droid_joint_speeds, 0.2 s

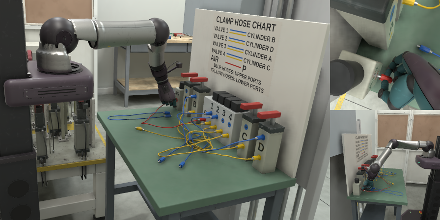R joints -2 87 55 63 85 -58 4, 675 276 894, 50 47 -73, -8 -81 -58, 0, tips 18 37 104, 19 59 107, 6 45 63, -10 43 56, -22 42 51. Torso joints 846. Base. Camera -162 -1027 1393, 49 81 -33, 86 -50 7

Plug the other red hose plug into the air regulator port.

[0.03, -0.05, 0.01, 0.04, 0.02, -0.02, -0.01, 1.00, -0.004, -0.025, 0.030, -0.005, 0.021, 0.020, 0.000, 0.004, -0.008, 0.000, 0.000, 0.000, 0.000, 0.000, 0.000, 0.000, 0.000, 0.000, 0.00]
